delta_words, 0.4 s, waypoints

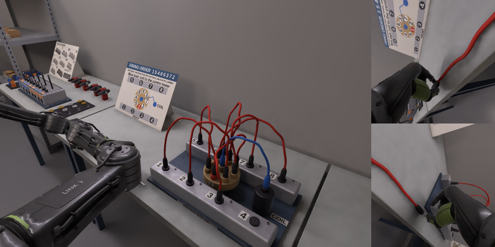R -202 547 616, 49 79 -37, 61 0 79, 13, tips 15 27 124, 15 66 125, 6 43 74, -10 40 66, -21 39 59. L -524 574 868, -48 79 38, -62 0 -79, 3, tips 15 -34 124, 17 -60 126, 6 -45 63, -10 -43 56, -22 -42 51. Base. Camera 602, -1 50 86, 100 2 0

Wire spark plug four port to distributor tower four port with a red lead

R right 2 down 36 near 7 tipaway 0 open 1t500502500i500498500m500500500r500500500l500500500 L right 0 close 3t503478492i503522491m500500500r500501500l501500500 B500500500
